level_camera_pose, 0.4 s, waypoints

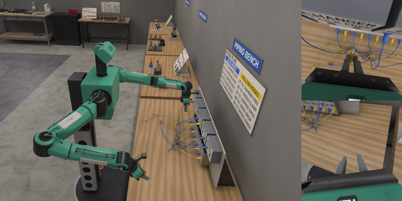R 3 965 850, 56 79 26, 42 0 -91, 33. L 315 940 1509, 8 100 0, -4 0 -100, 13. Base. Camera 1184, 2 50 87, 100 -3 0
R501741462556579526542500409033 L579735627508600500496500400013 B500500500

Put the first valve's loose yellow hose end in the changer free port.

R501741462556579526542500409034 L590737627509600500497500400000
